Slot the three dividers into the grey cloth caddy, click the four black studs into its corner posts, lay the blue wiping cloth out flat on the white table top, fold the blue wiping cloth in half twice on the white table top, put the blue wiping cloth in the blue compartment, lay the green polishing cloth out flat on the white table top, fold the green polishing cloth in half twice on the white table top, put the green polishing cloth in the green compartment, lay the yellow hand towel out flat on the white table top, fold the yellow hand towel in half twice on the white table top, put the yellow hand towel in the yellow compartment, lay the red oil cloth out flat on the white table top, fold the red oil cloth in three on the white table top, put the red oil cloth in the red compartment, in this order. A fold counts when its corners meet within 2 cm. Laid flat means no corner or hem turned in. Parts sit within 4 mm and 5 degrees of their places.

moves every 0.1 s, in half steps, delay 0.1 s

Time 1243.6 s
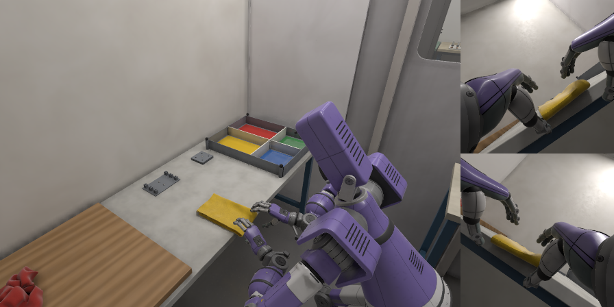C532 R527736487420552529451415518086t515496624i521597625m504597625r487597622e627715525 L510733465448548571528588462085t515503624i521403625m504403625r487403622e511710354

R495514503510500528500 L511526504517500513500
R489512507508500519500 L499522513510500508500
R482512510 L486514520503500503500
R476508512e482496500 L479508523
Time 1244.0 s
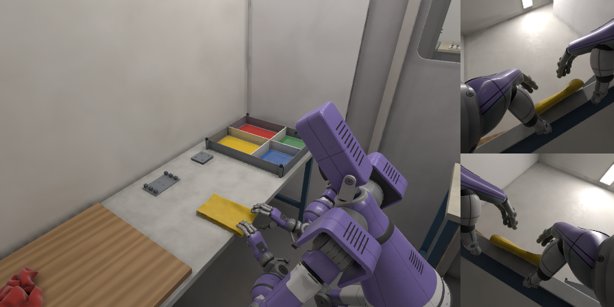C532 R525738488412536531466407512086t515496624i521597625m504597625r487597622e626719521 L511738466445536575521593471085t515503624i521403625m504403625r487403622e514716358

R476504512 L474506522
R476504512 L475506524
R476502512 L479504523
R478502511 L484502518
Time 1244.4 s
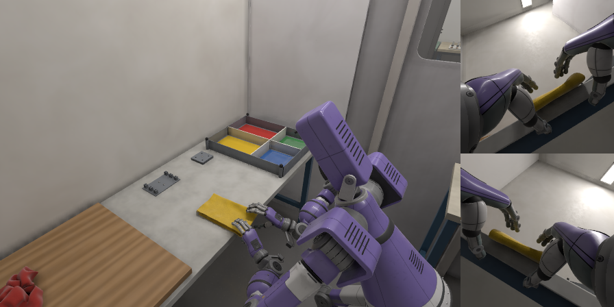C532 R520739490412536531466407512086t515496624i521597625m504597625r487597622e623719521 L506739472445536575521593471085t515503624i521403625m504403625r487403622e514717362

R485504507 L488504511
L493502506
hold
R500500500
